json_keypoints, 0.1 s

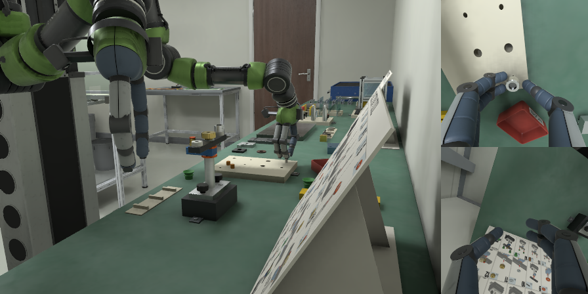R 442 -348 212, 0 0 -100, -50 87 0, 38, tips 0 -28 145, 12 27 147, -12 27 147. L 481 341 49, -1 -5 -100, 26 96 -5, 25, tips 0 22 145, 12 -20 147, -12 -21 146. Base. Camera 711 -693 313, -39 89 -23, 92 39 -3
{"right": {"points": [442.0, -347.7, 332.3, 456.7, -372.6, 212.3, 427.8, -322.5, 212.3], "thumb": [0.0, -28.0, 145.3], "index": [11.5, 27.1, 146.6], "middle": [-11.5, 26.9, 146.6]}, "left": {"points": [483.1, 346.5, 168.9, 487.1, 362.5, 47.9, 475.5, 318.9, 50.3], "thumb": [0.0, 21.7, 145.3], "index": [11.5, -20.2, 146.7], "middle": [-11.5, -21.0, 146.3]}, "base": [0.0, 0.0, 0.000]}

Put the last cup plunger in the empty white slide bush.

{"right": {"points": [442.1, -347.6, 332.3, 456.8, -372.4, 212.3, 427.9, -322.3, 212.3], "thumb": [0.0, -28.2, 145.8], "index": [11.5, 26.7, 146.3], "middle": [-11.5, 26.8, 146.6]}, "left": {"points": [483.0, 346.6, 169.0, 486.1, 358.9, 48.2, 476.4, 322.4, 50.1], "thumb": [0.0, 17.7, 145.3], "index": [11.5, -15.3, 146.7], "middle": [-11.5, -17.1, 146.3]}, "base": [0.0, -0.1, 0.000]}
